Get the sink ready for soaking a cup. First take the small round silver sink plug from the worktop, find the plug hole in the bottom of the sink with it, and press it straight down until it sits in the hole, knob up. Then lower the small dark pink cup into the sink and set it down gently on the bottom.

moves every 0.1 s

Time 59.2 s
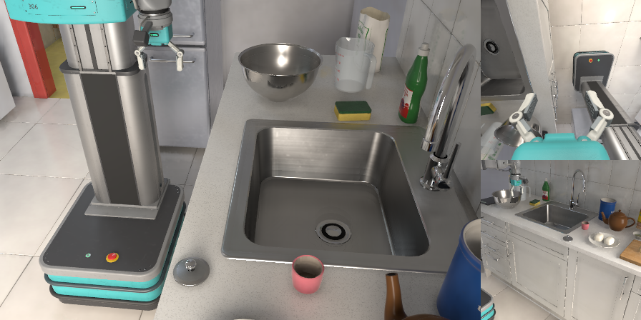C535 R457593470500600500401500511070e441544490

hold
R500500499
R501500497
R502500492
R503500488
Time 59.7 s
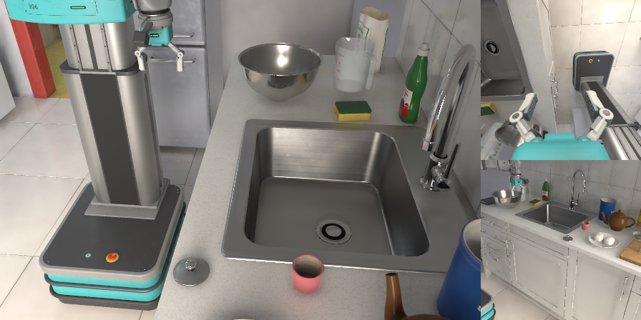C535 R457593469500600500401500511070e442544488

R503500483
R504500479500500500496
R505500475
R507500472500500500493
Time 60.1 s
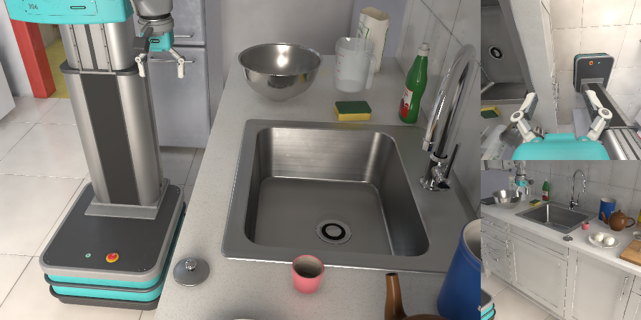C535 R459593460500600500401500511066e444544480

R508500468
R508500464500500500497
R508500461
R509500460499500500497
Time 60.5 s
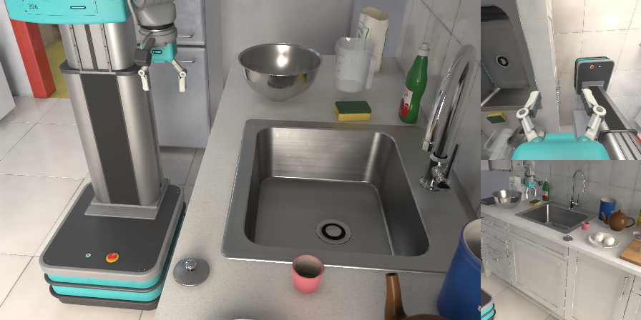C535 R462593445500600500401500511060e448544465

R510500458
R510500458500500500497
R510500457
R510500456500500500497
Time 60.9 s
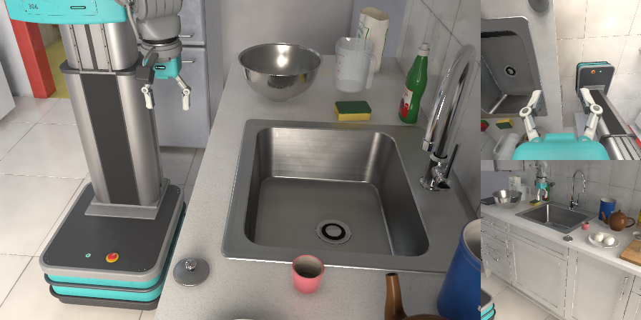C535 R466593429500600500401500511055e453544447

R510500456
R510500458499500500497
R509500459
R508500461
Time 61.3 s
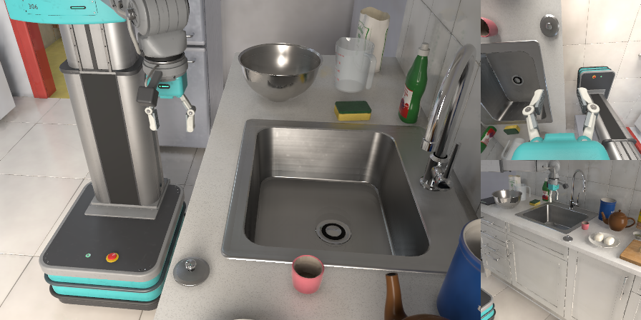C535 R471593408500600500401500511050e458544429

R508500464500500500500
R507500467500500500497
R506500471
R505500475
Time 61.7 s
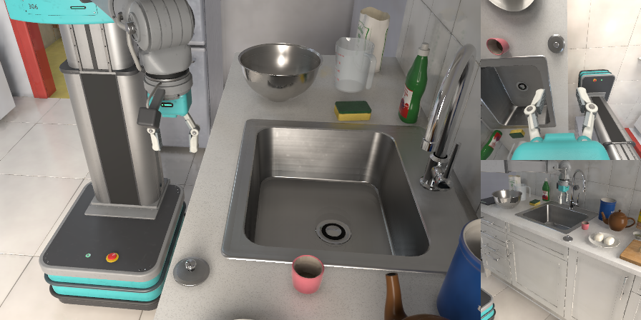C535 R474593393500600500401500511047e461544415

R505500479
R505500483
R503500488
R502500493
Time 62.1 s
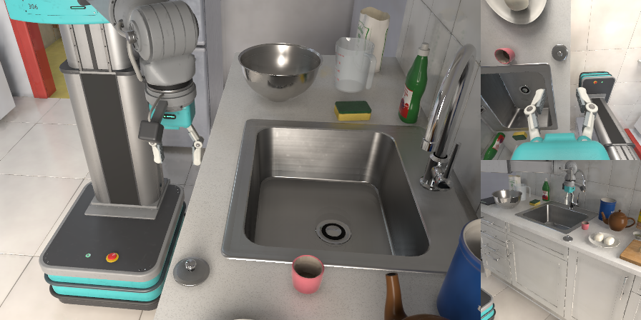C535 R475593385500600500401500511047e463544407

R501500497
hold
hold
hold
R500503500e500504500
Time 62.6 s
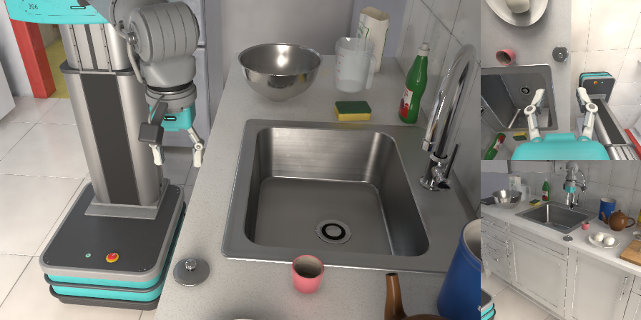C535 R476593385500600500401500511047e463544406

R500509500e500509500
R500516500e500516500
R500521500e500520500
R500525500e500522500
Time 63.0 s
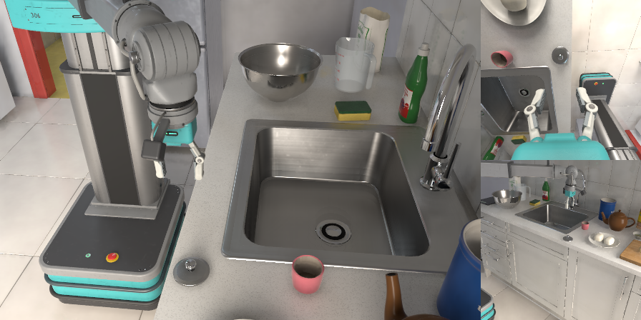C535 R476600384500600500401500511047e463550406

R500529500e500523500
R500529500e500522500
R500528500e500522500
R500529500e500522500
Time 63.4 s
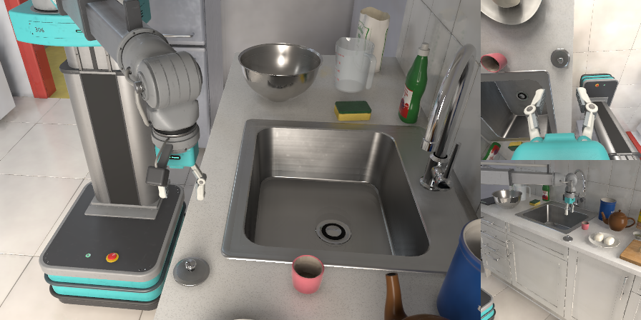C535 R476610384500600500401500511047e463560406

R500529500e500522500
R500528501e500522500
R500528501e500522500
R500529500e500522500
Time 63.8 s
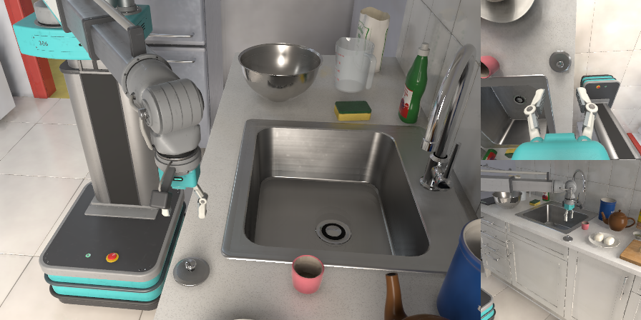C535 R476620385500600500401500511047e463570407

R500528500e500522500
R500528500e500522500
R500529500e500522500
R500528500e500522500
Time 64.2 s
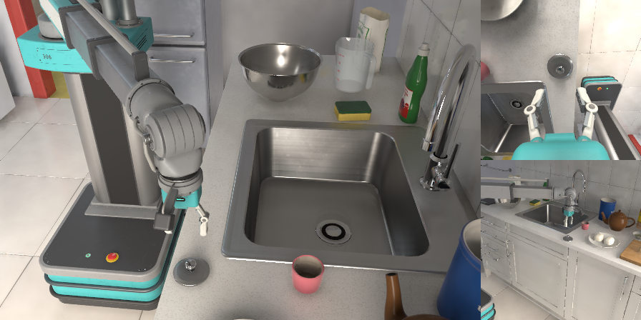C535 R476630384500600500401500511047e463580406

R500524500e500522500
R500518500e500519500
R500510500e500510500
hold
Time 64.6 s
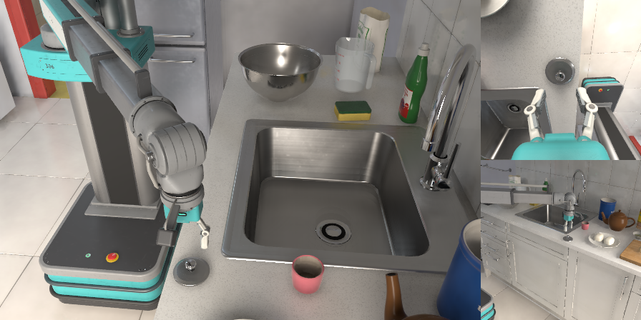C535 R476637384500600500401500511047e463588406

hold
hold
hold
R500500499500500500491
R501500498
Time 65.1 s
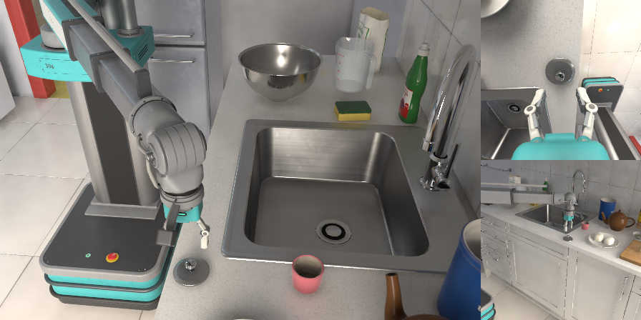C535 R476637384500600500401500511045e463588406

R501500498
hold
hold
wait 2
R500502500
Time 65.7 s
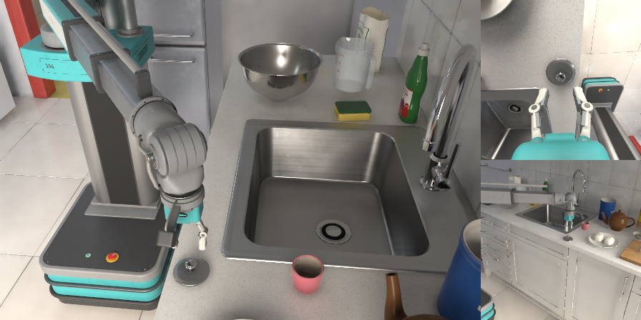C535 R476637384500600500401500511038e464588406

R500509500e500509500
R500517500e500517500
R500524500e500521500
R500526500e500522500
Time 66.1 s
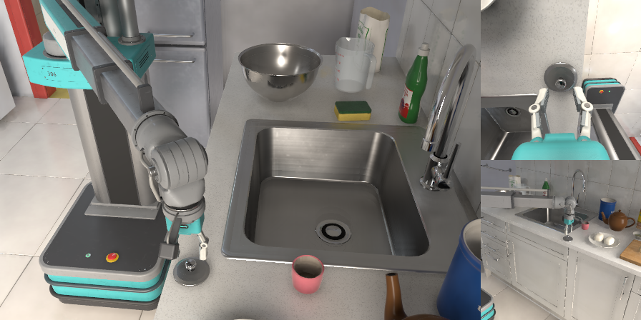C535 R476644384500600500401500511038e464594406

R500524500e500522500
R500518500e500519500
R500509500e500509500
hold
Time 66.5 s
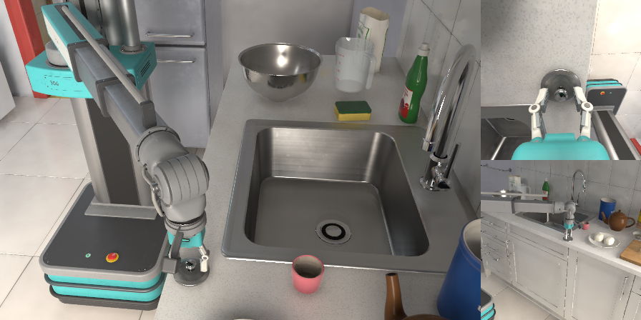C535 R476651384500600500401500511038e464602406

hold
hold
hold
R500500501500500500474
hold
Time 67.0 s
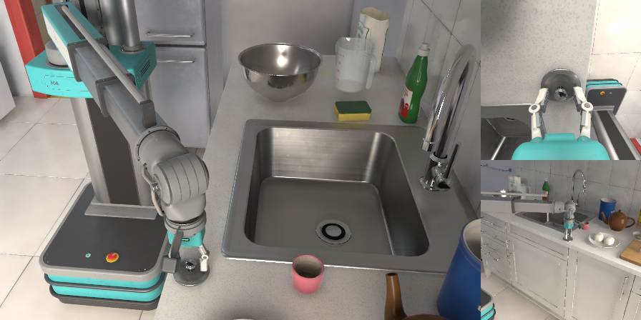C535 R476650384500600500401500511037e464602406

hold
hold
hold
hold
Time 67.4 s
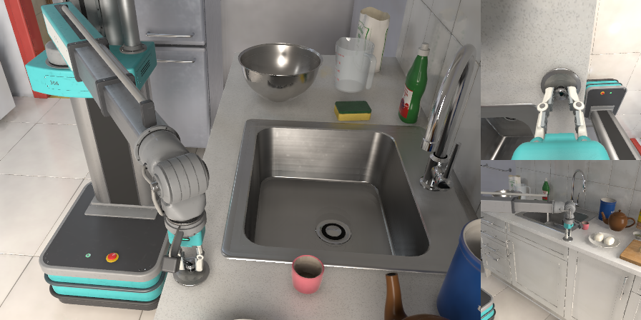C535 R476650384500600500401500511019e464602406

hold
hold
R500500500500500500490
hold
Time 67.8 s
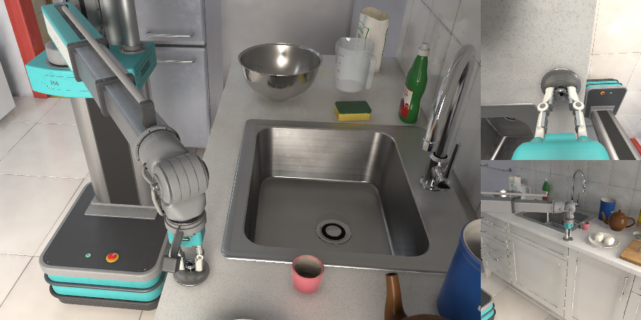C535 R476650384500600500401500511019e464602406

hold
hold
hold
R500497500
R500491500e500491500
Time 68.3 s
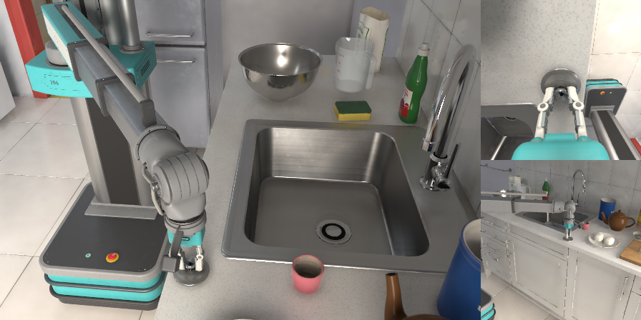C535 R476650384500600500401500511019e464601406

R500482500e500484500
R500476500e500478500
R500475500e500477500
R500478500e500479500
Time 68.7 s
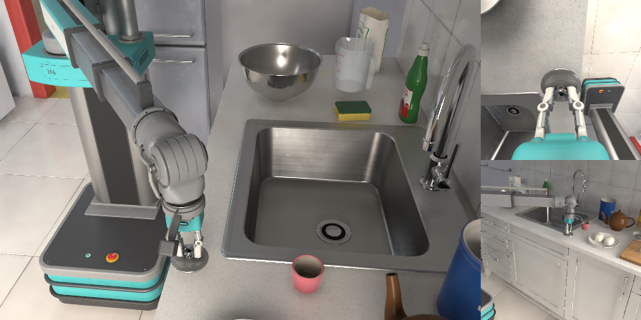C535 R476640384500600500401500511019e464593406

R500485500e500486500
hold
hold
hold
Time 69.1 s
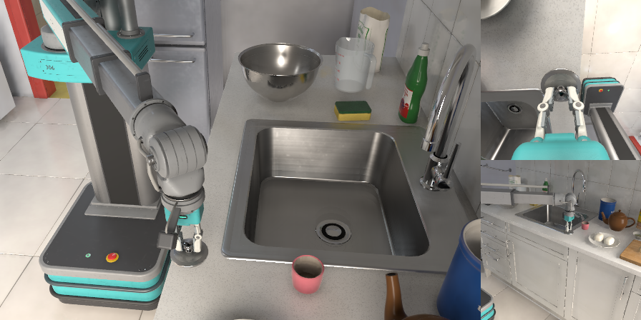C535 R476638384500600500401500511019e464589406

hold
R501500501
R502500503
R505500505
R508500506
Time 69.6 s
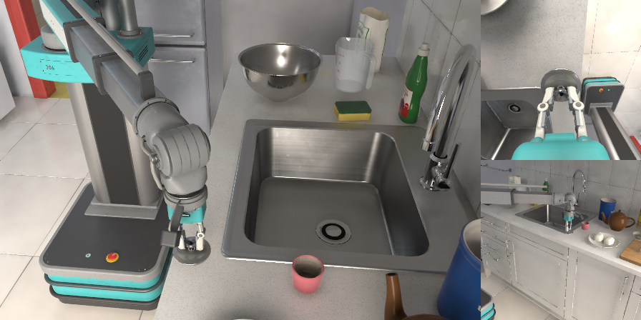C535 R477638385500600500401500511019e465589407

R511500508
R513500511
R516500515
R519500517
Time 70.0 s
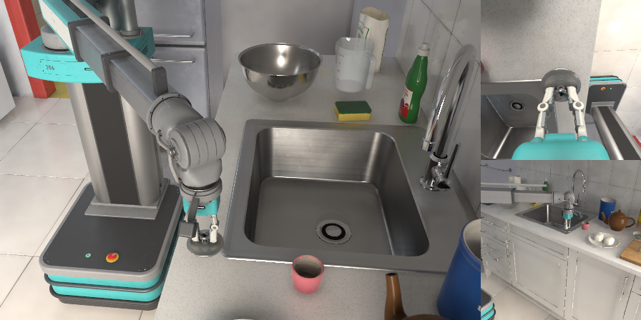C535 R484638390500600500401500511019e470589411

R521500519
R522500520
R525500522
R527500523
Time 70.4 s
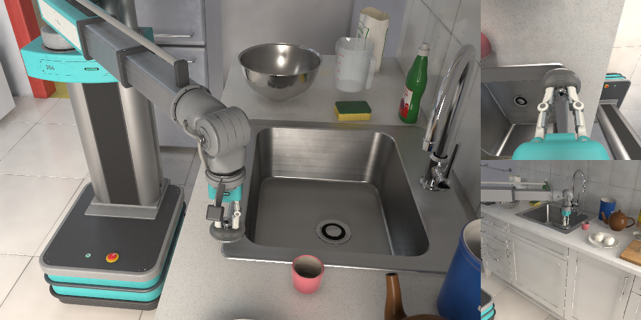C535 R494638399500600500401500511019e478589419

R529500524
R530500525
R531500527
R531500527
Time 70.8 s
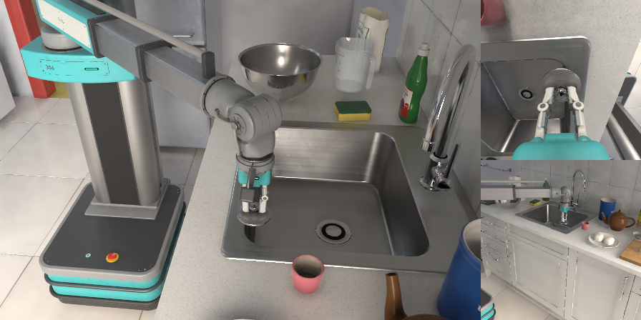C535 R507638410500600500401500511019e490589428

R532500527
R532500527
R532500527
R532500528
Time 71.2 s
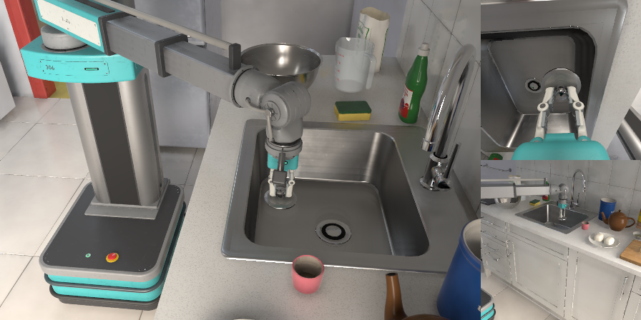C535 R521638422500600500401500511019e502589439

R533500529
R532500529
R531500527
R530500525
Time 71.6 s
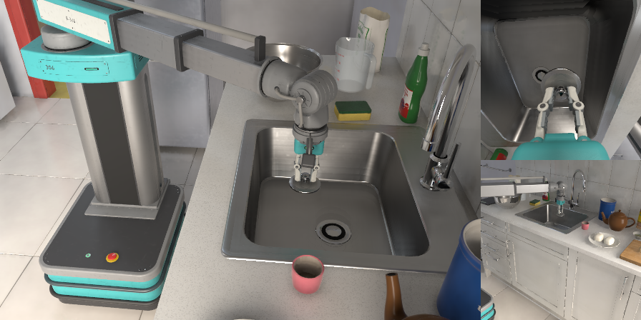C535 R534638433500600500401500511019e515589449

R529500524
R528500524
R526500522
R524500520
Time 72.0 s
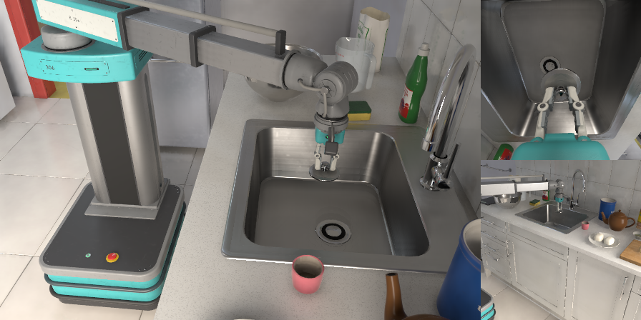C535 R547638444500600500401500511019e526589458

R523500518
R521500516
R517500514
R514500513
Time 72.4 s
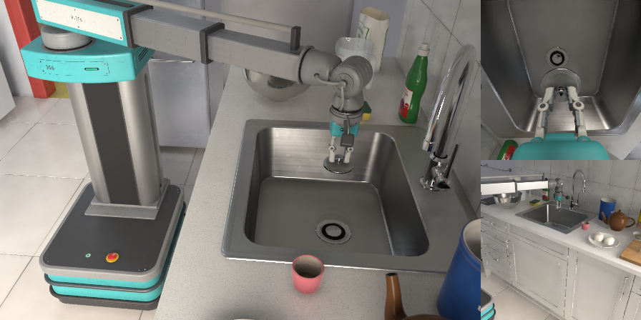C535 R556638450500600500401500511019e535589464

R511500510
R509500507
R506500504
R503500503
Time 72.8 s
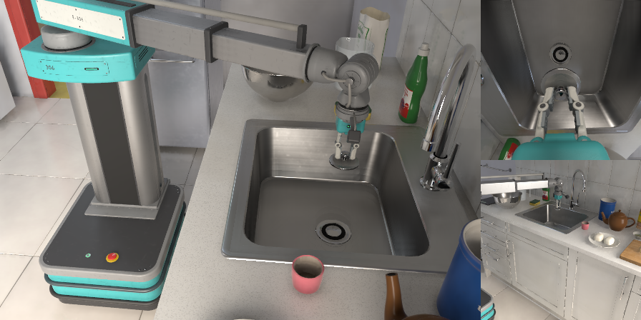C535 R559638453500600500401500511019e538589467

hold
hold
hold
R500501500
R500506500e500506500
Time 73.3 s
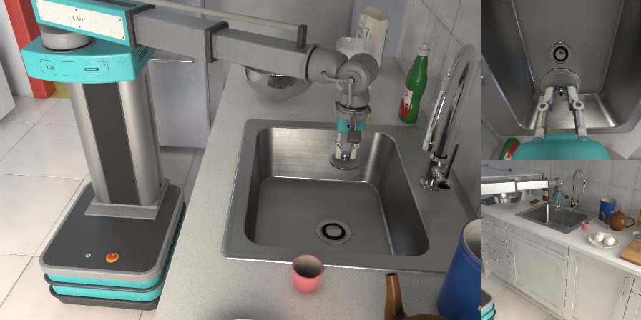C535 R559638453500600500401500511019e538589467

R500512500e500512500
R500518500e500518500
R500523500e500521500
R500527500e500522500
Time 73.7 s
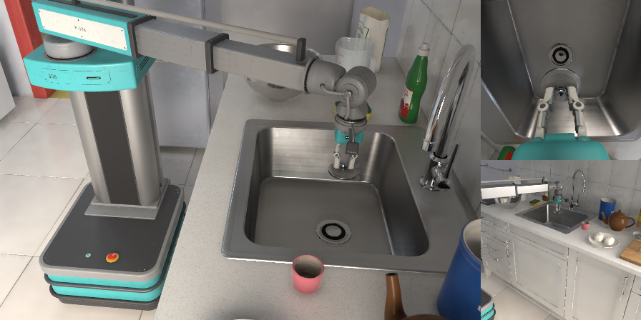C535 R559646453500600500401500511019e538596467

R500529500e500522500
R500529500e500522500
R500528500e500522500
R500529500e500522500
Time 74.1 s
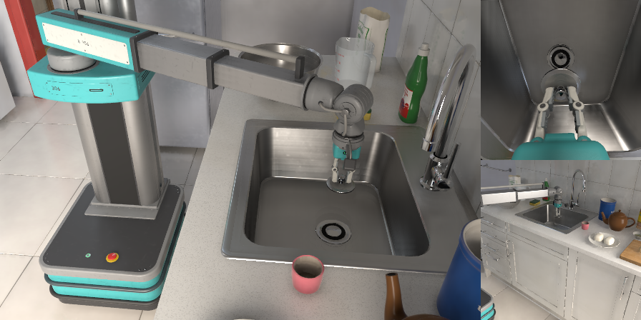C535 R559656453500600500401500511019e538606467

R500528500e500522500
R500529500e500522500
R500528500e500522500
R500529500e500522500
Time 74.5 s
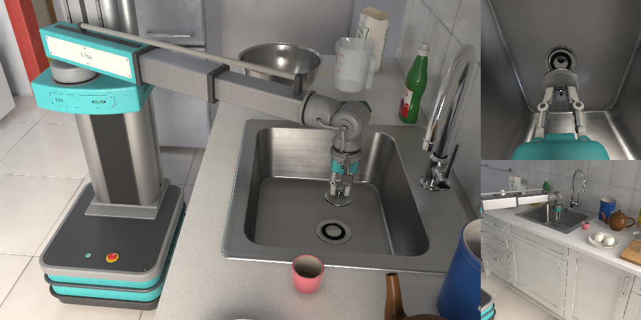C535 R559666453500600500401500511019e538616467

R500528500e500522500
R500528500e500522500
R500528500e500522500
R500525500e500522500
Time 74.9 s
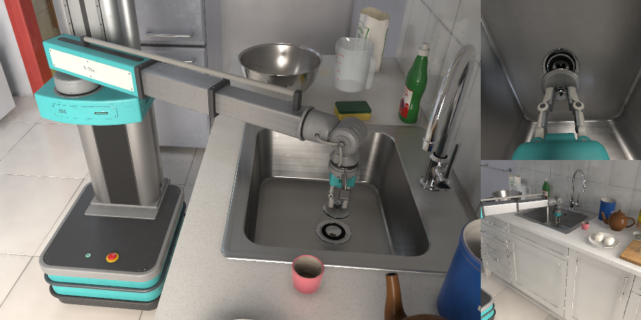C535 R559676453500600500401500511019e539626467

R500519500e500520500
R500511500e500511500
hold
hold
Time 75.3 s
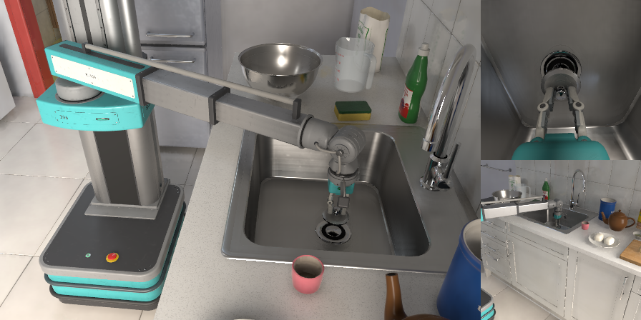C535 R559680453500600500401500511019e539632467

hold
hold
R499500499
R499500498
R500500498
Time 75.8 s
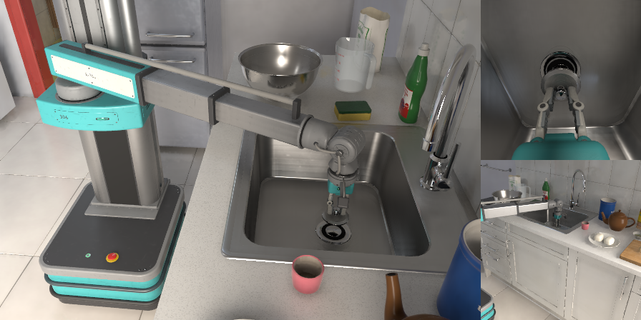C535 R559680453500600500401500511019e538631467

hold
hold
hold
R500502500
R500509500e500509500
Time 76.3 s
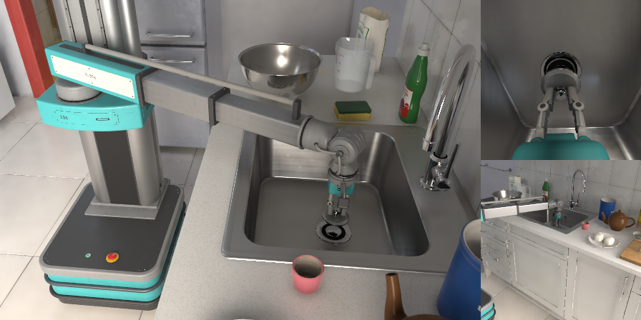C535 R559681453500600500401500511019e538632466

R500517500e500517500
R500522500e500521500
R500522500e500522500
R500517500e500517500
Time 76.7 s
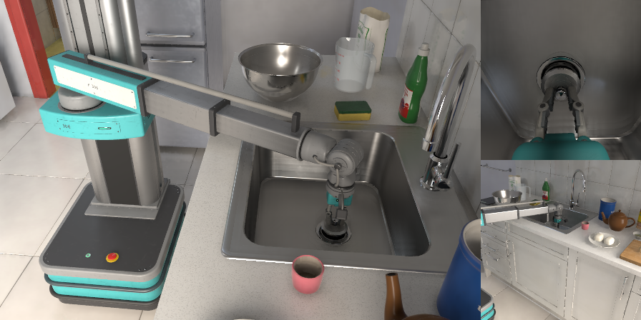C535 R559689453500600500401500511019e538640466

R500508500e500509500
hold
hold
R500501500
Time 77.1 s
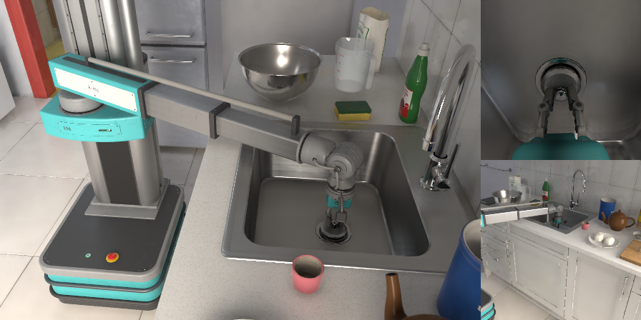C535 R559691452500600500401500511019e538642466

R500505500e500505500
R500508500e500508500
R500506500e500506500
hold
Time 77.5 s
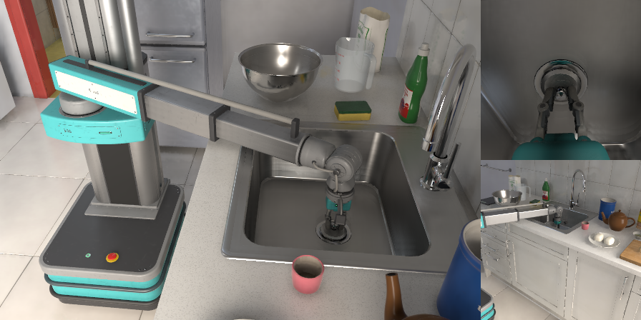C535 R559693452500600500401500512019e539645466

hold
hold
R500500500
R500498500
R500497500
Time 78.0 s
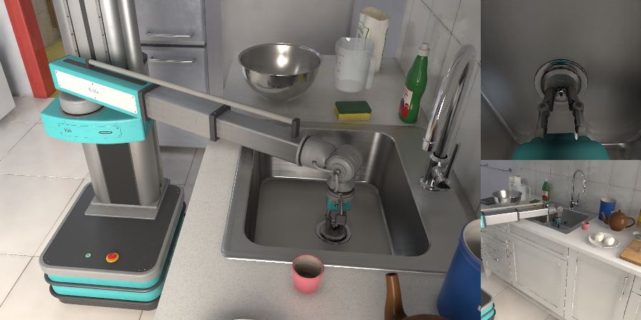C535 R559693452500600500401500511019e538644466

hold
hold
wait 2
R499499500
R499494500e500495500
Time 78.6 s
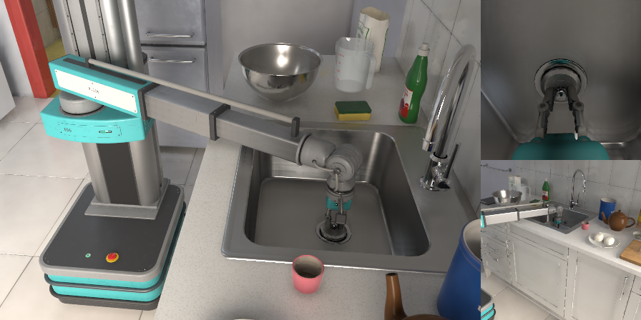C535 R559692452500600500401500511019e538643466

R500489500e500489500
R500487500e500488500
R500492500e500492500
hold
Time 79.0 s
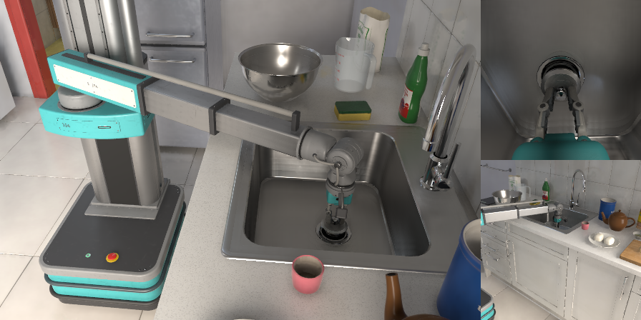C535 R559688452500600500401500511019e538639466

hold
hold
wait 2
R500502500
R500507500e500507499
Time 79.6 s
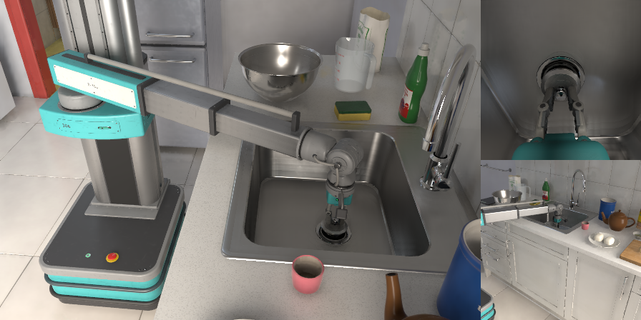C535 R559689452500600500401500511019e538640466

R500512500e500512499
R500511500e500511500
hold
hold
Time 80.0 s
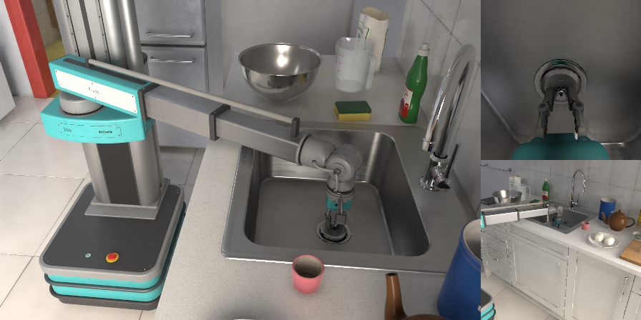C535 R559692452500600500401500511019e538644466

hold
R500502500
R499505500
R500506500
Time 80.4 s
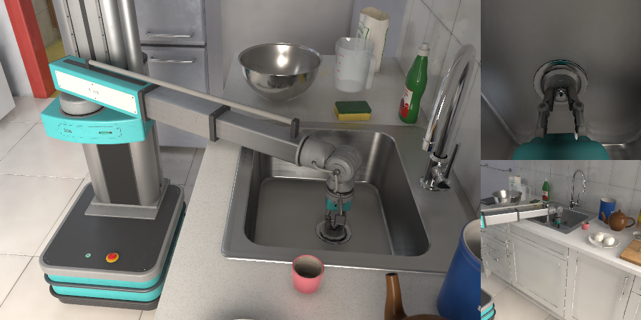C535 R559693452500600500401501511019e538644466

hold
hold
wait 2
R500501499
R500500499
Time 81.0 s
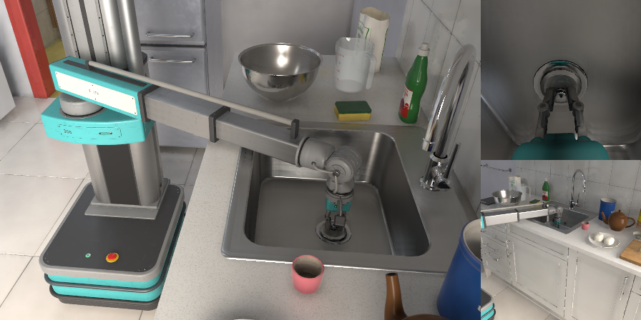C535 R559694452500600500401500511019e538645466

hold
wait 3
R500499500
hold
hold
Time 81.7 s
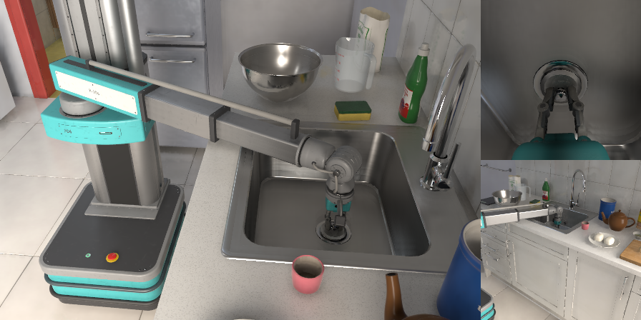C535 R559694452500600500401500511018e538645466

hold
hold
R500496500e500496499
R500488500e500489500
R500482500e500482500
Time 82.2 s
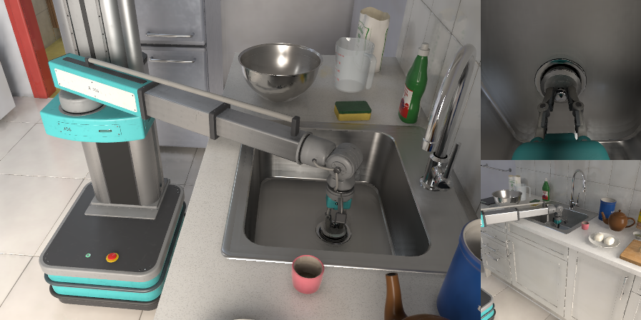C535 R559690452500600500401500511018e538643466

R499481500e500482500
R500487500e500487500
R500494500
hold
